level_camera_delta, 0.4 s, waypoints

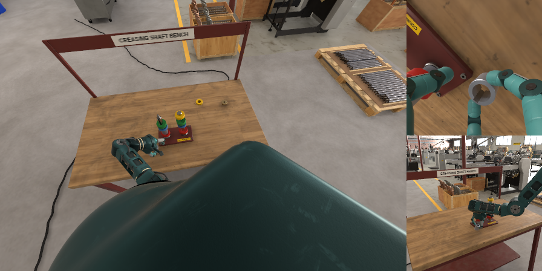R -273 783 363, 8 94 32, -89 22 -41, 48, tips 0 -39 153, 24 14 154, -26 15 155. Base. Camera 852, 0 87 49, 100 0 0

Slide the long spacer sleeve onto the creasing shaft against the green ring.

R471487516502539523485t500500500i489494496m510494497 B500500500
